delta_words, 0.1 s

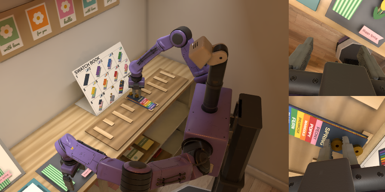R -52 1099 1308, 0 100 -1, -100 0 5, 24. L -296 1027 675, 0 100 0, 28 0 96, 94. Camera 1150, 0 65 76, 100 0 0

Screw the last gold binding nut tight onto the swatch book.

R right 0 tipaway 1 cw 38 tipright 1 close 24 L right 0
